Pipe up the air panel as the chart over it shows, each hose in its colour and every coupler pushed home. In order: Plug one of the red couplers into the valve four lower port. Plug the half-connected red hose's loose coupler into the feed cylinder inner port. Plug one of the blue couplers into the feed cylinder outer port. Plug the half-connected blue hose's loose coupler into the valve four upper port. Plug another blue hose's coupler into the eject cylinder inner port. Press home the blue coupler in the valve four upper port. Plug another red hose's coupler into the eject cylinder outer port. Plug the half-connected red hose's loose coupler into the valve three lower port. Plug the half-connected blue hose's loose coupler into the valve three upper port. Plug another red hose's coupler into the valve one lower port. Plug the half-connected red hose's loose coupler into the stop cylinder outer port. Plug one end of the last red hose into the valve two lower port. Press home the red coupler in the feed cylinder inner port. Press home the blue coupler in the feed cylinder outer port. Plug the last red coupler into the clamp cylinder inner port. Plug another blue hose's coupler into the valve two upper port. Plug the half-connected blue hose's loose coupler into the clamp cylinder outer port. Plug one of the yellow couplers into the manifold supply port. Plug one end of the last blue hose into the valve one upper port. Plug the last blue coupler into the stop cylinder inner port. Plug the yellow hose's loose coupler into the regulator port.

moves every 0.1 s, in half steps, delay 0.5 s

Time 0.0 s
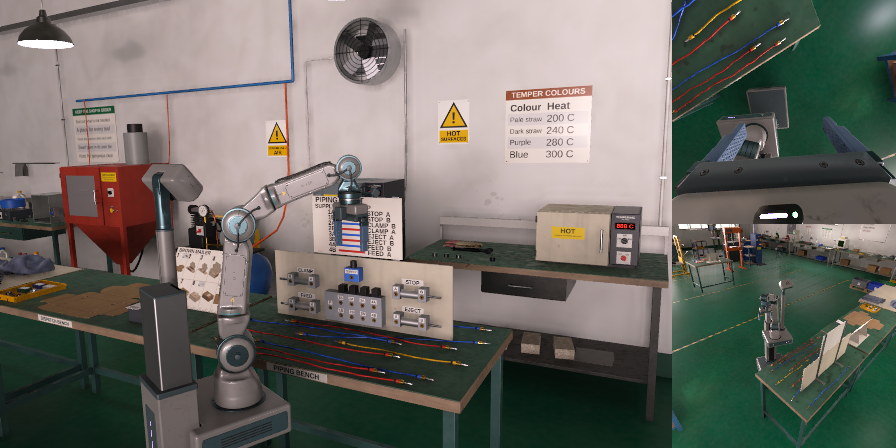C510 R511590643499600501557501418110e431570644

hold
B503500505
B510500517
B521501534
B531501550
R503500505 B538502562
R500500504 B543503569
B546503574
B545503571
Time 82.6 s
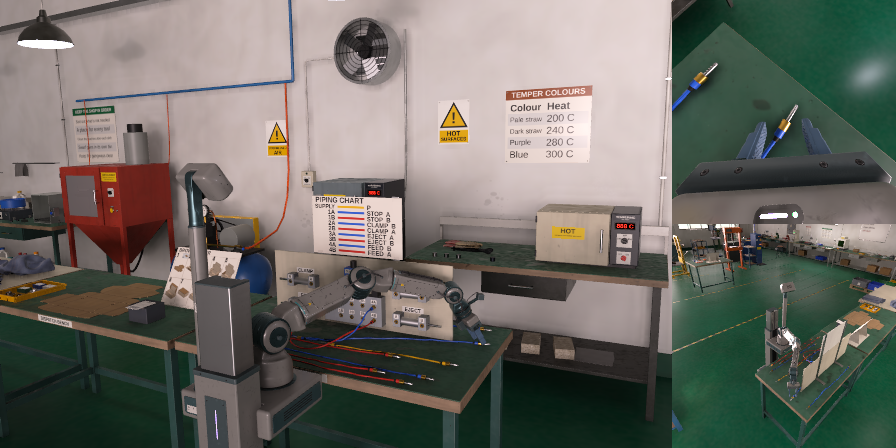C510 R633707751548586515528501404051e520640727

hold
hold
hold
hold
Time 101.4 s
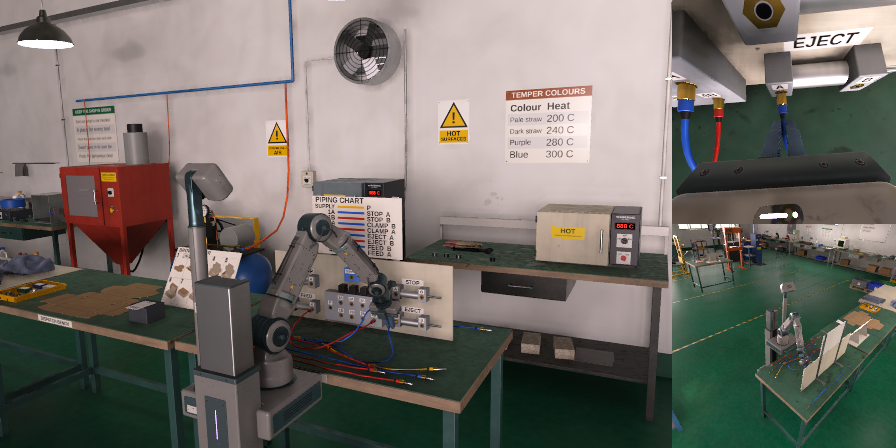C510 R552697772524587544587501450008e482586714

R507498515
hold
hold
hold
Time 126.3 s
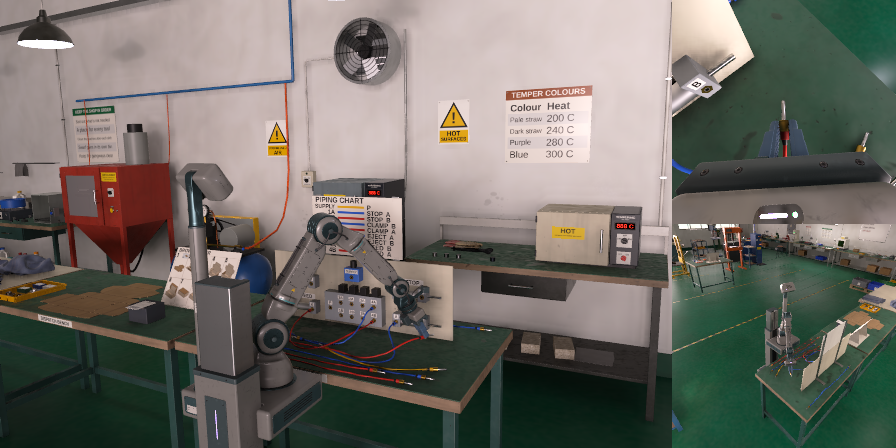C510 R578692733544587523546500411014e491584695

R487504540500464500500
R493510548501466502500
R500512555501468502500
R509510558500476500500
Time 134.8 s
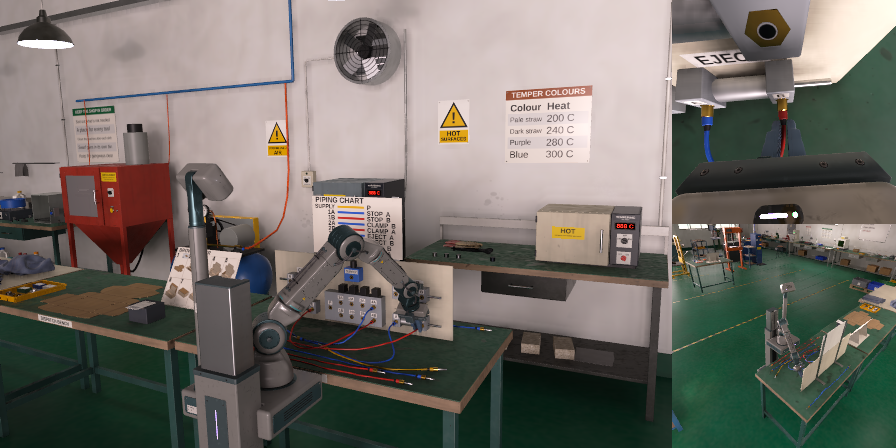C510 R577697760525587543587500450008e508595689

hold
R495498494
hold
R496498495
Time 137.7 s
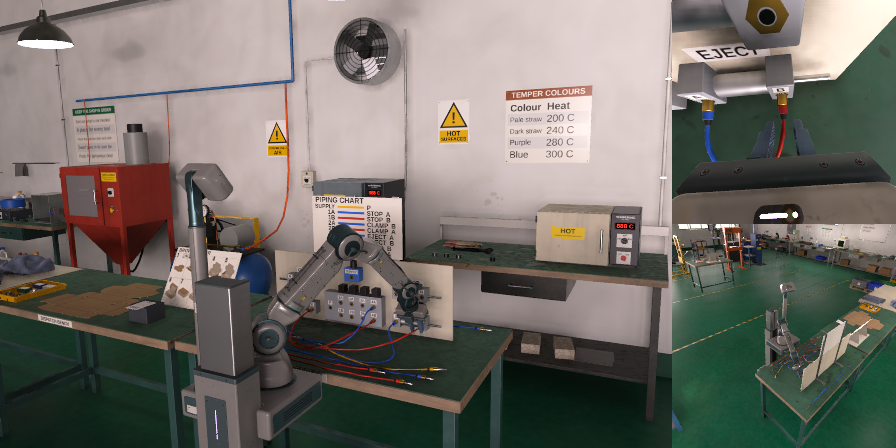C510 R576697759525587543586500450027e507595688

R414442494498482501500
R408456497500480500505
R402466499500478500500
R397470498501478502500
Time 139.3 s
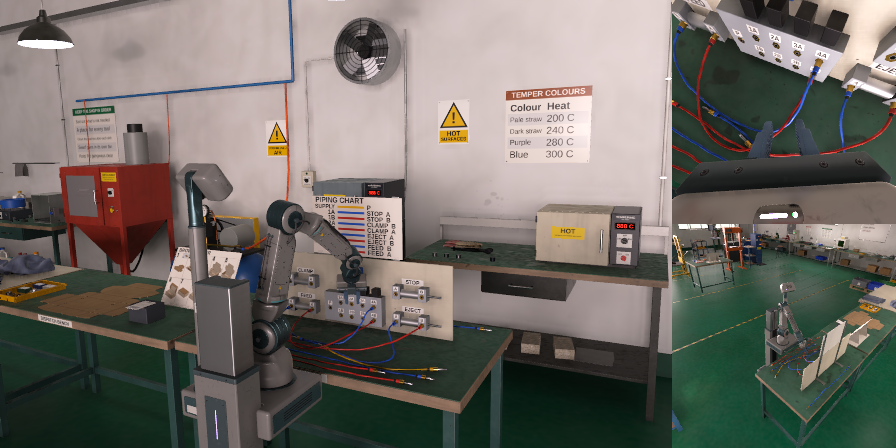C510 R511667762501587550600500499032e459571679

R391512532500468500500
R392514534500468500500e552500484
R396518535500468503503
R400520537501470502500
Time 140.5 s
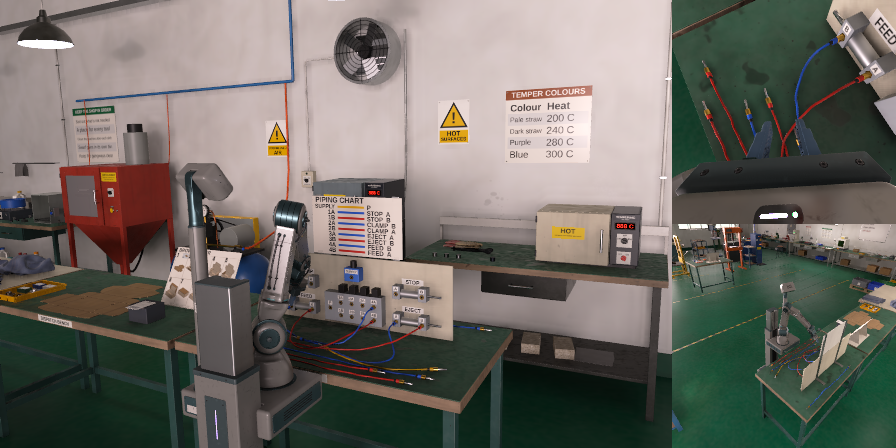C510 R446676784469587538578500562034e465573691

R493550498
R499530498
R500514500
R500504500
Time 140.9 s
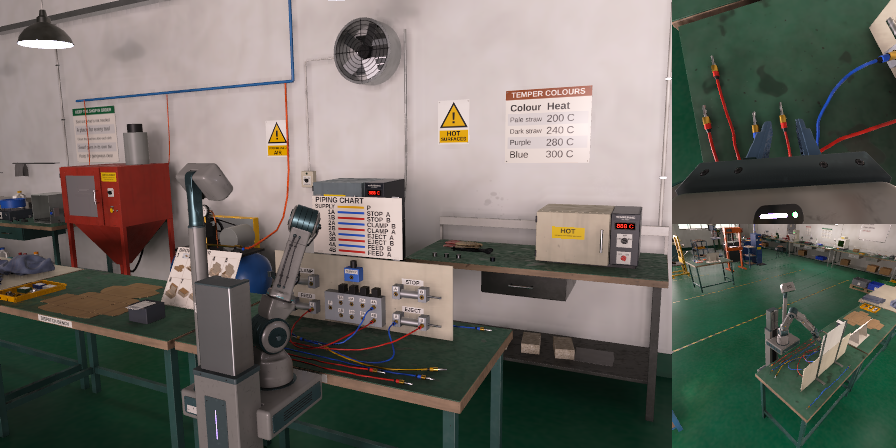C510 R432691790463587533568501573034e474580709

hold
hold
hold
hold
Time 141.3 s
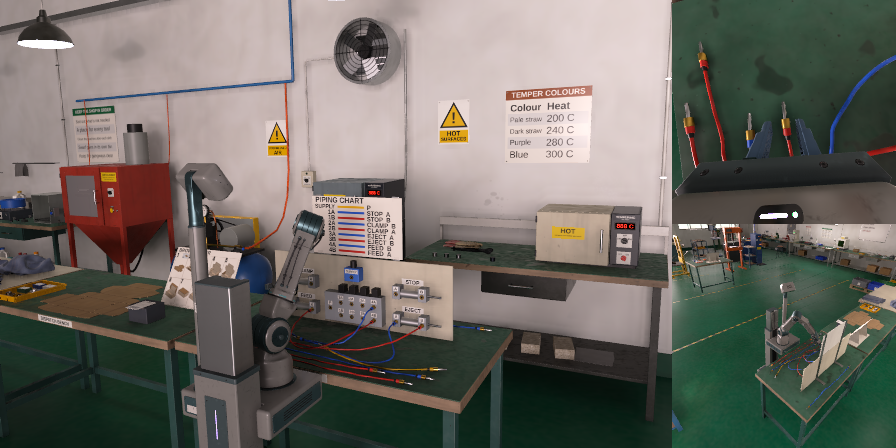C510 R429702791462587532567501575034e477586719

hold
R501498502
hold
hold
hold
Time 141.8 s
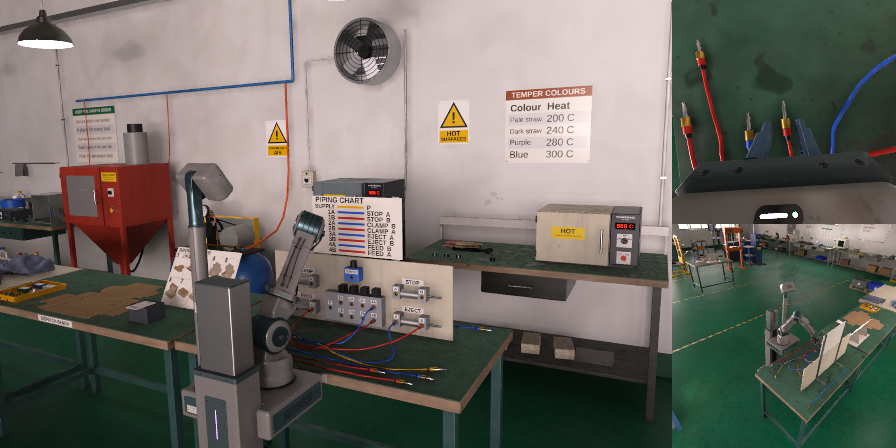C510 R429703791462587533567501574034e477586720

R501514502500498500500
R501528502
R501534502
R498530501
R499520498
hold
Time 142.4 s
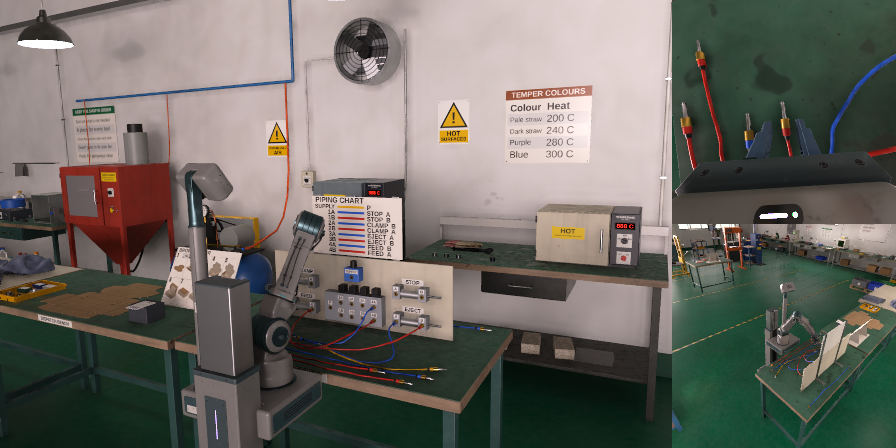C510 R429702791462587533567501574034e477586719

hold
R498500501500500500466
hold
hold
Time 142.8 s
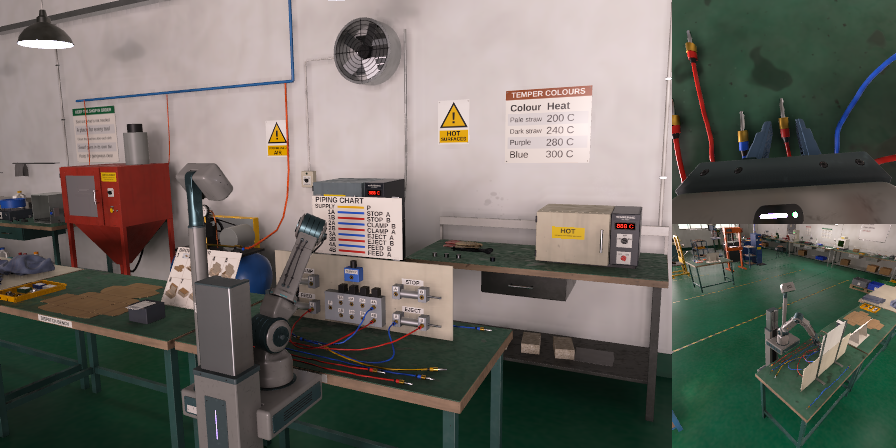C510 R429708791462587532566501575034e479590724

hold
hold
hold
hold
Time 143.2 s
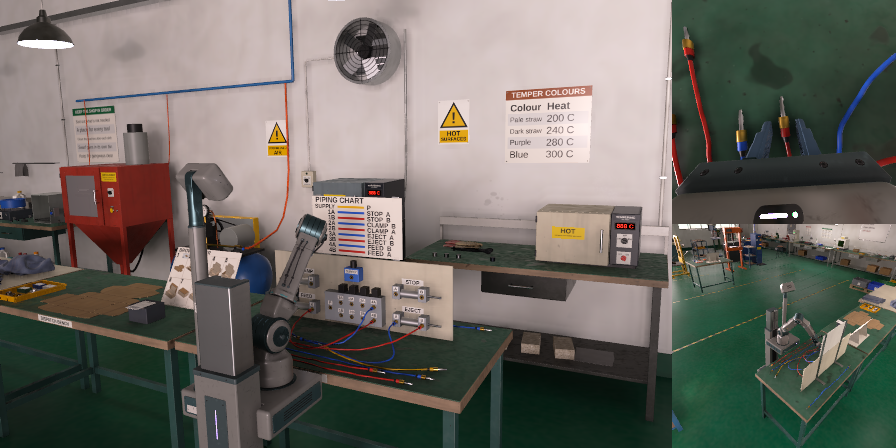C510 R429709791462587532566501575034e479590725

R498490494
R494480487499498498500
R492468472499492496500
R491464458496486493500
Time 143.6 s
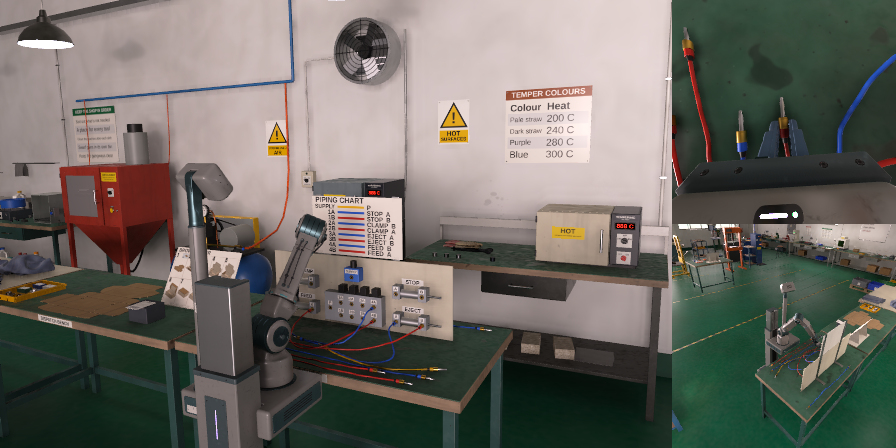C510 R429709791462587532566501575014e479590725

R491468440492478488500
R489474428490472485500
R488480424490470485500
R489482422491470484500
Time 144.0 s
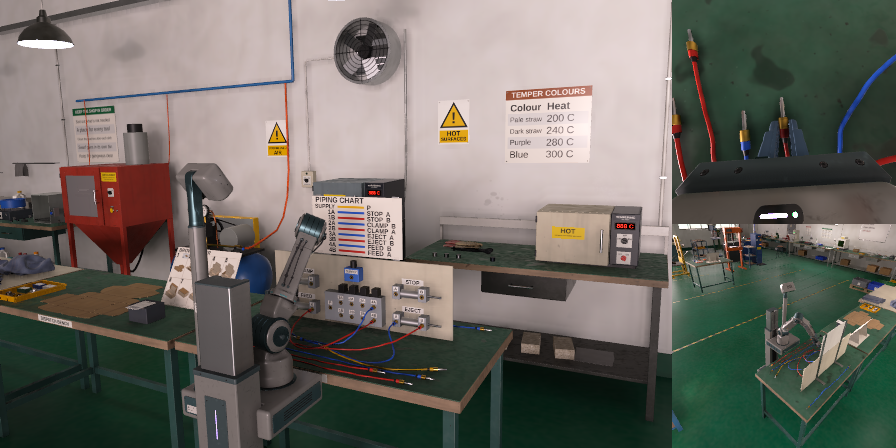C510 R429707790462587532566501575014e478588723

R501476421491474484500
R514466423490480485500
R532454436490494488500e429466410
R548446454492508491500
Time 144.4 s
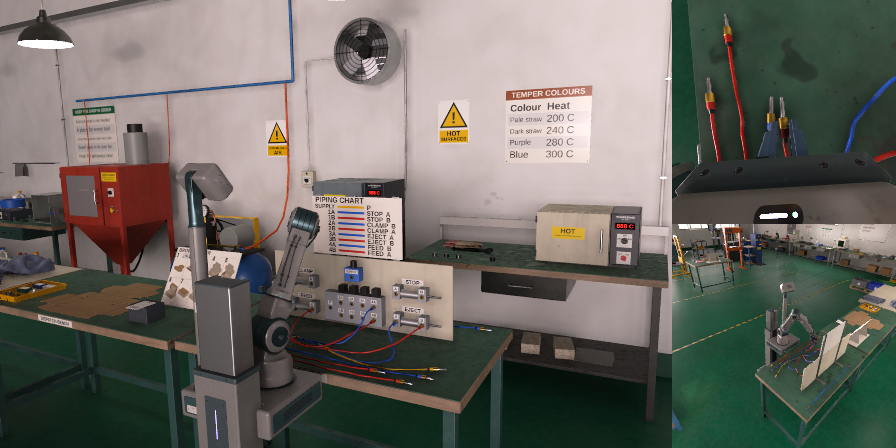C510 R427701779466591523554499584014e472581713

R558442469495520494500
R565440481497528497500e342494440
R566446491500534500500
R567454496501536502500
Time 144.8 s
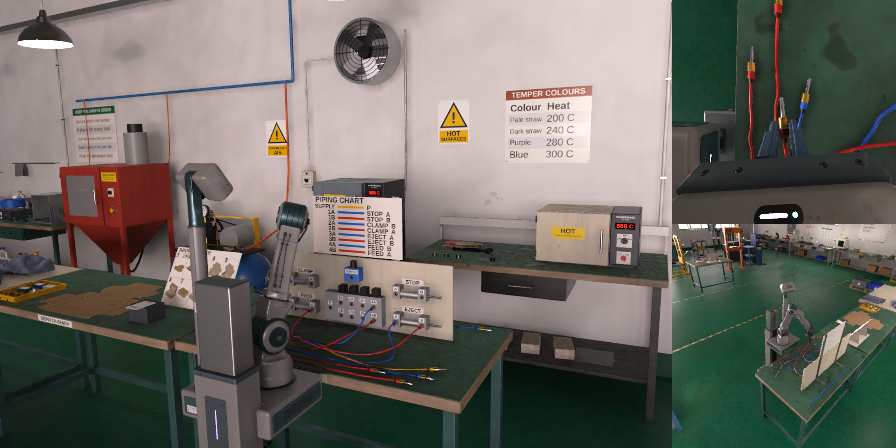C510 R427695763473596512538499593014e463574700

R567464498503536503500
R564470504503536500500e472506498
R562476505503536500500
R559482505503536500500
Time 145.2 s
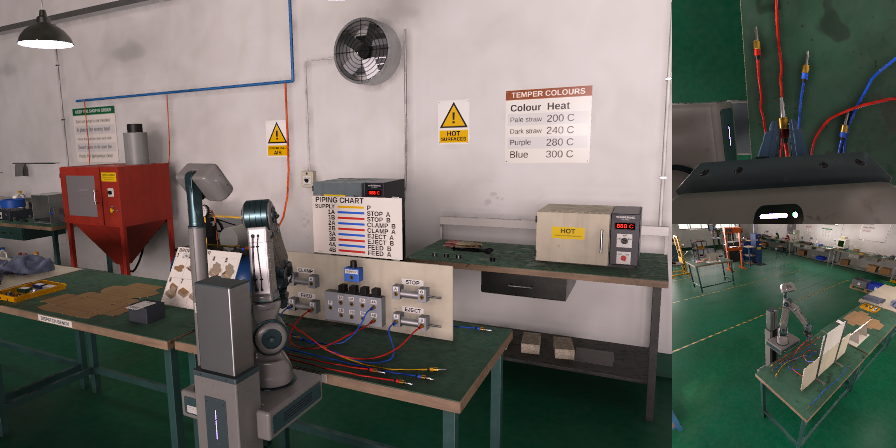C510 R438684755479597511548501587014e435570684

R558490506503536500500
R555494506504536499500
R555498509506536500500
R552500509504536502500
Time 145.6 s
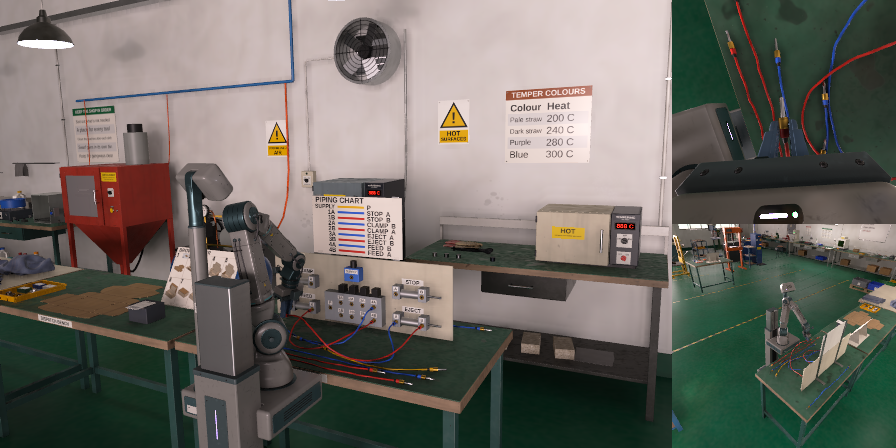C510 R451676755481597517569500572014e425571680

R552502511504534502500
R550504513506534500500e522496513
R550506513506536500500
R551508514503536500500
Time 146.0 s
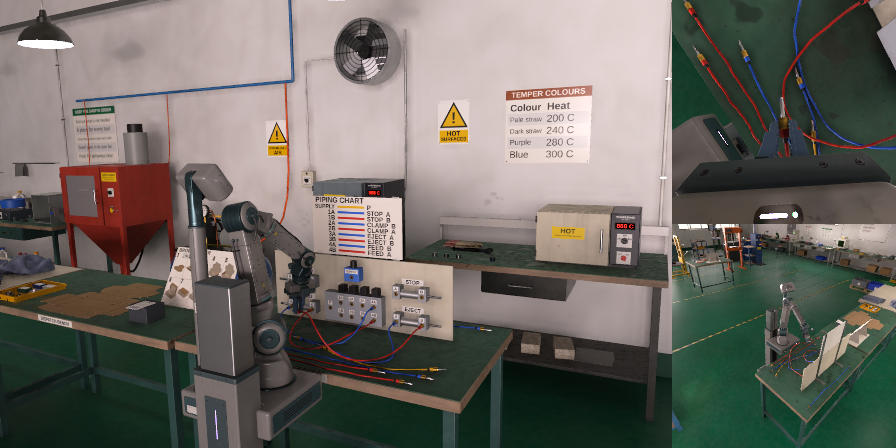C510 R463673756486596524586499552014e425571682

R553510513504536502500
R553512513506536500500
R551516514504536499500
R551518517504534499500
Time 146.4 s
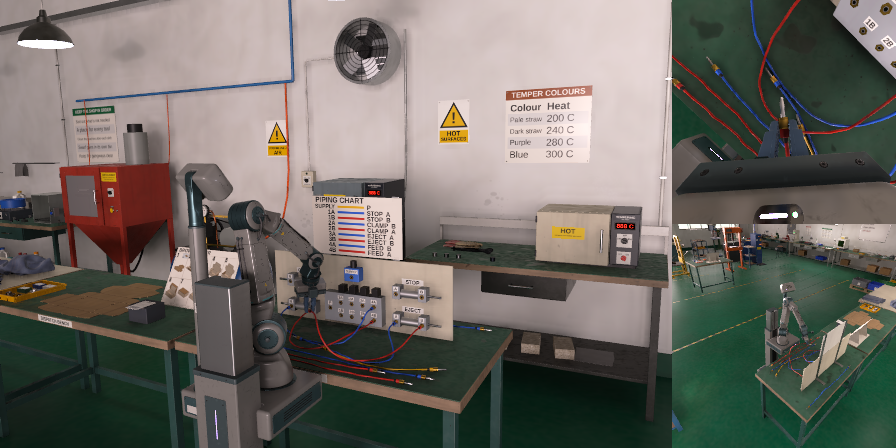C510 R474673758492595530596499529014e430570684

R556522523506534500500
R560526528506536500500
R562536534506536500500
R560544541507534499500
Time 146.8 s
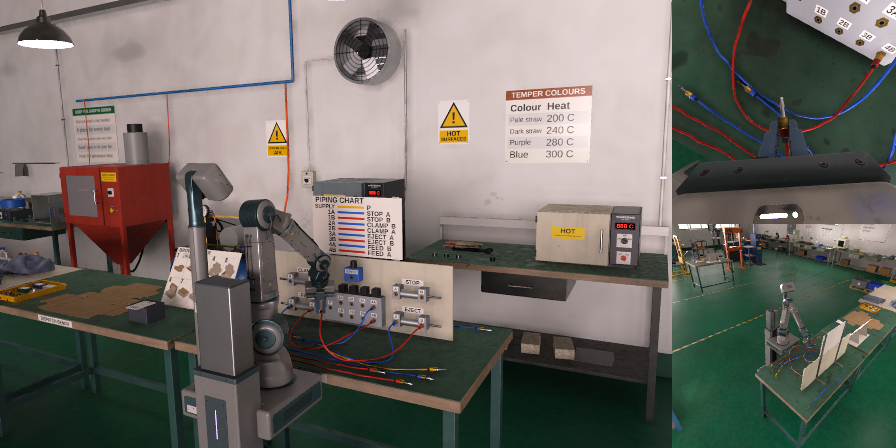C510 R485676761500594534600500502014e440570685

R553550547506530498500
R548550554505526496500
R546548558505520496500
R545544559503516497500
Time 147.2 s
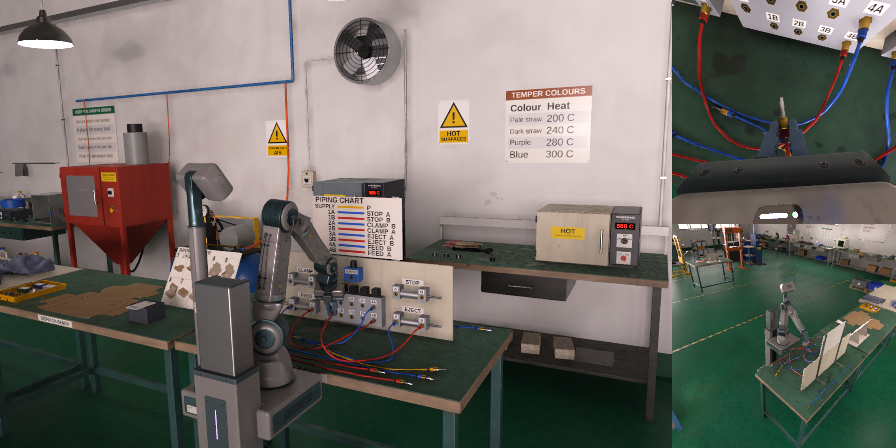C510 R496680765508593536597500477014e459571684

R542532556503512497500
R534520552502508499500
R524508537502504499500
R517504523
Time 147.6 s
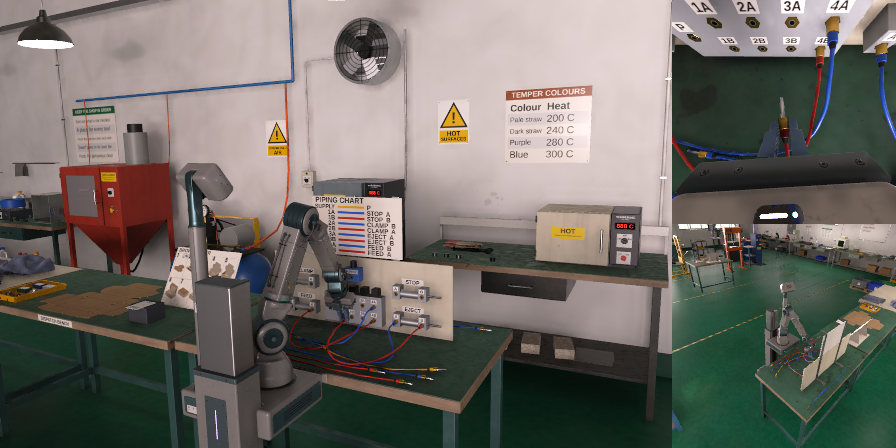C510 R508690775517591537590501457014e473576695

R508500509
hold
hold
hold
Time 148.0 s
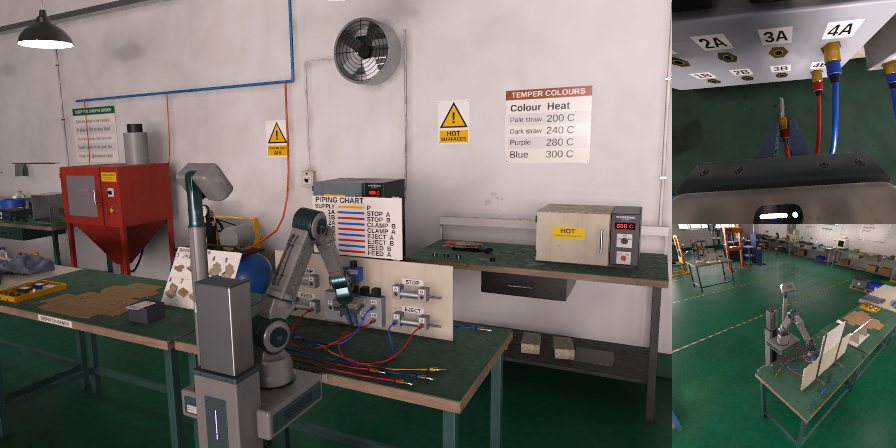C510 R516698787521590537586501449014e479582709

hold
R503498503500502500500
R507496505500506500500
R508498506
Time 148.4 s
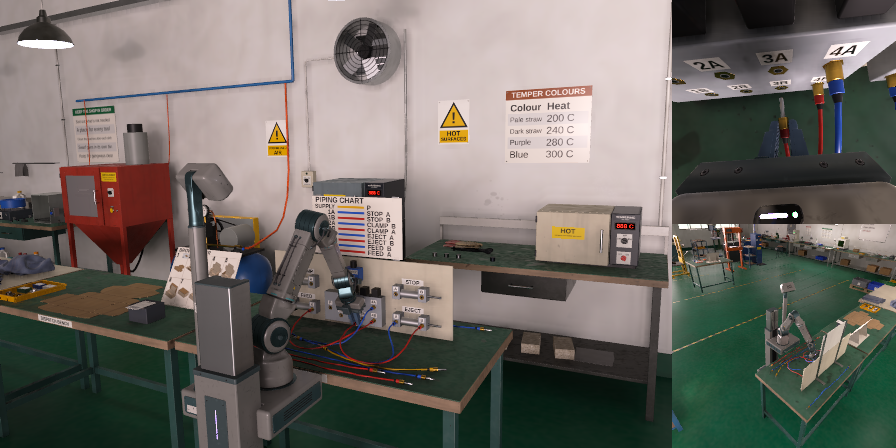C510 R518698790521590538586501449014e480584712

R508498509
R505500509
R504500507
R502500506
R502498506
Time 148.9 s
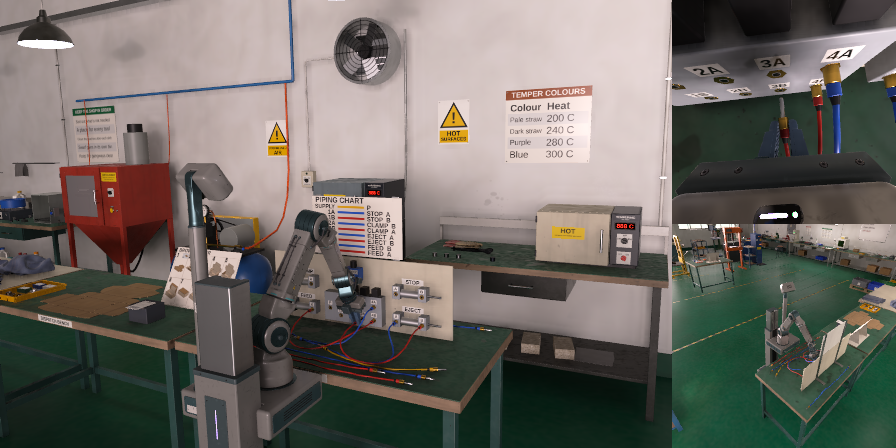C510 R519698790522590537585501447014e480584712

R502498506
R504498505
R504500505
R505498506
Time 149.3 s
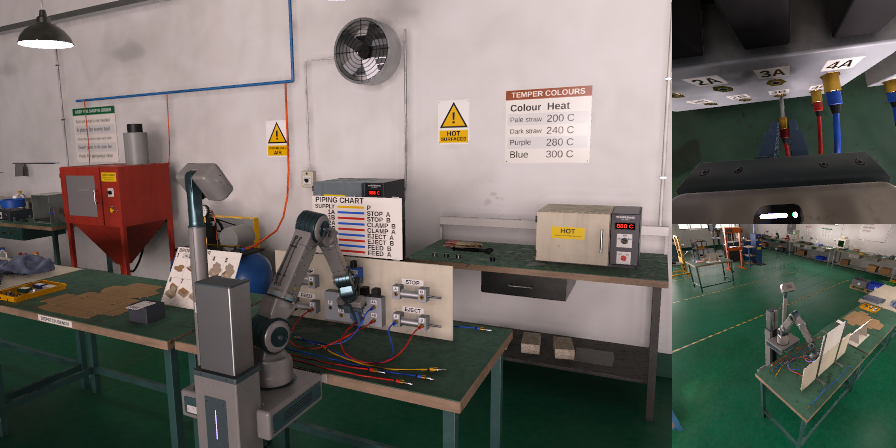C510 R520698792523590537585501447014e480584713

R506498508
R505498506
R505500503
hold
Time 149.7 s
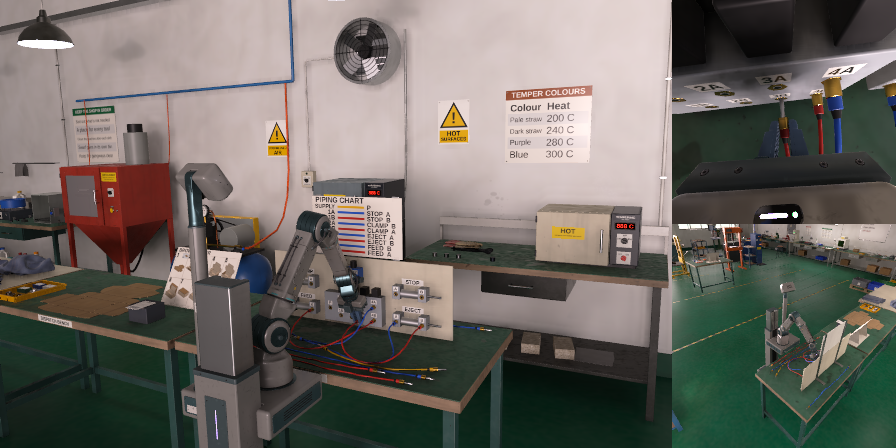C510 R520698793522590537585501447014e481585713

hold
R505500503
R506500508
R509498511
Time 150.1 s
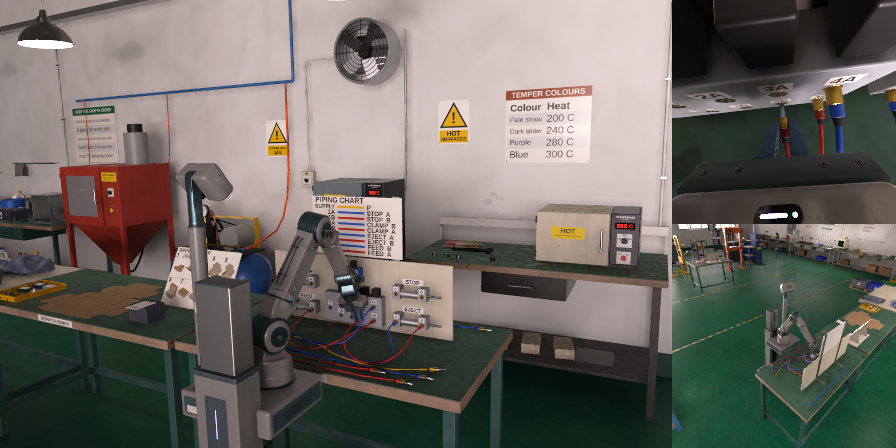C510 R521698795522590537585501447014e482586714

R510498512
R510498512
R510498512
R510500515
R511500517
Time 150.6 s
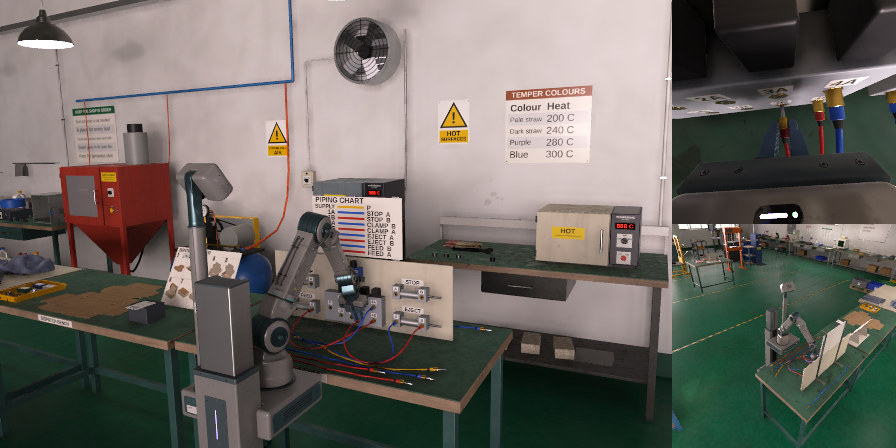C510 R521698795522590537585501447014e482586714

hold
R508498509
hold
hold
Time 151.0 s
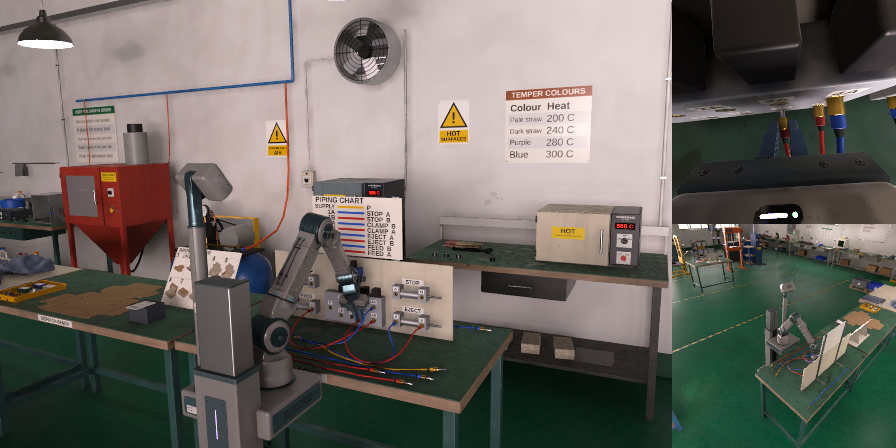C510 R522698797522591536585501447014e484587715

R505498503503500497514
R503498500503500497510
R502498499
hold
R497500500
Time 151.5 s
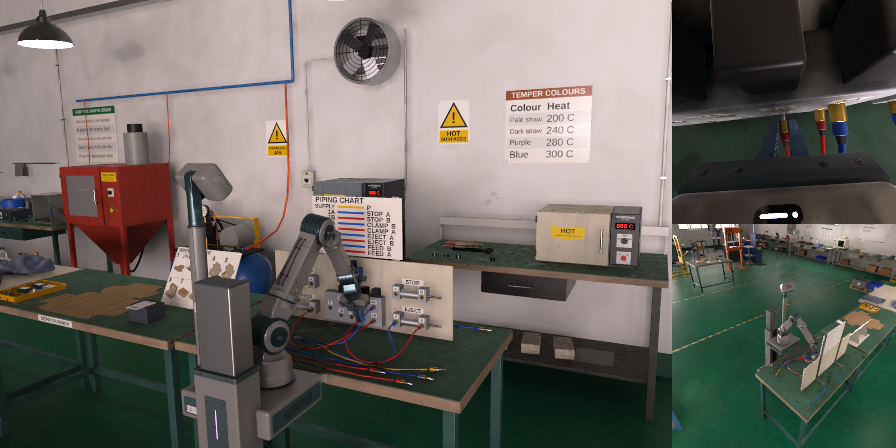C510 R523698798522591536585501447014e484588716

hold
hold
hold
hold
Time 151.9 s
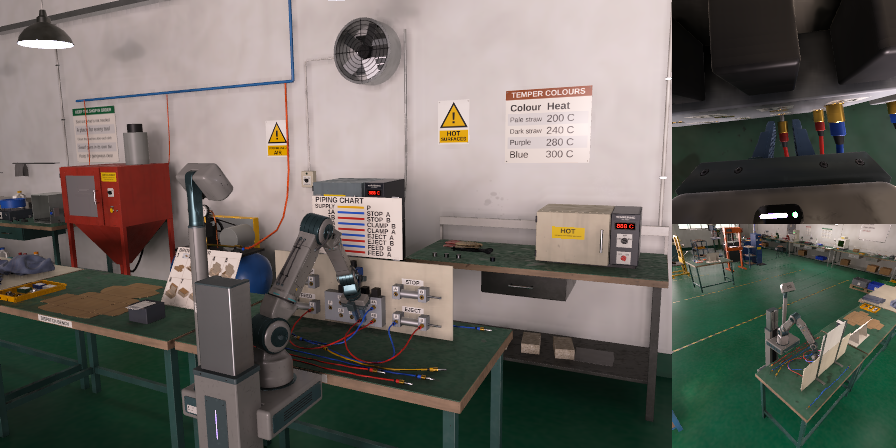C510 R523698798522590537585501447024e484587716

hold
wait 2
R490502485507498496503
R481506469512494492493
R475504458510494494500
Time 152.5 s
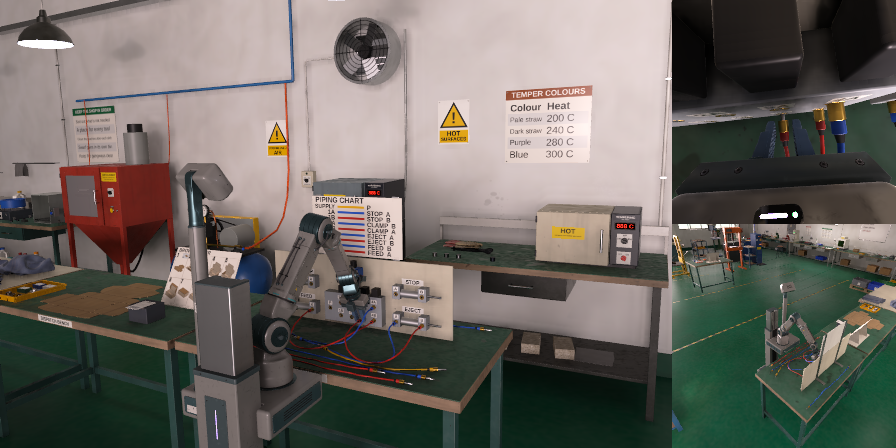C510 R523698798523590537585501447024e483587716

R479504463503498497485
R485504473500500500500
R493502485
hold
hold
